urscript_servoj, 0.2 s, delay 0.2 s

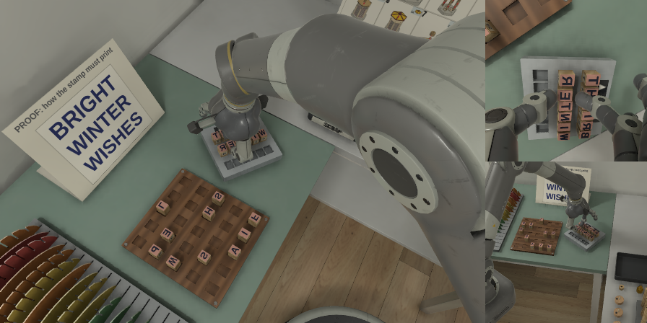R joints -18 45 -20 93 10 44 -18, 690 33 59, 14 -1 -99, 99 -9 14, 23, tips 0 -25 175, 30 95 176, 0 22 178, -30 95 176. Torso joints 755. Camera 310 263 749, 40 -28 -87, -51 -86 5
servoj([-0.3168, 0.7783, -0.3539, 1.6280, 0.1738, 0.7677, -0.3186])
rq_move(216)
set_thumb([0.000, -0.025, 0.175])
set_index([0.030, 0.095, 0.176])
set_middle([0.000, 0.022, 0.178])
set_ring([-0.030, 0.095, 0.176])
set_torso([0.755])

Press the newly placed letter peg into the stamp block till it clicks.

servoj([-0.3053, 0.8031, -0.3631, 1.5396, 0.1106, 0.9257, -0.3457])
rq_move(209)
set_thumb([0.000, -0.026, 0.175])
set_index([0.030, 0.115, 0.164])
set_middle([0.000, 0.025, 0.178])
set_ring([-0.030, 0.115, 0.164])
